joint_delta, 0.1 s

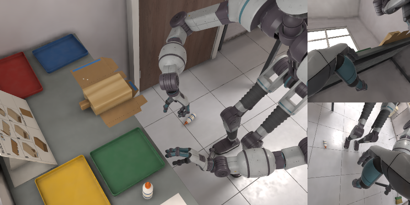R joints 52 48 -48 118 69 -92 -102, 492 -195 689, 33 -4 -94, -84 45 -32, 64, tips 21 16 153, 30 100 155, 6 100 154. L joints 21 21 -27 94 7 29 9, 637 37 677, 80 -48 -34, -30 17 -94, 101, tips 22 3 153, 30 -118 155, 6 -119 154. Torso joints 425. Base. Camera 1074 530 2030, -31 -50 -81, -87 49 3

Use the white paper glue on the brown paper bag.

R449518534510477557628502t500499500i500500500m500500500 L500500500500500500500499t500500500i500500500m500500500 B500500500
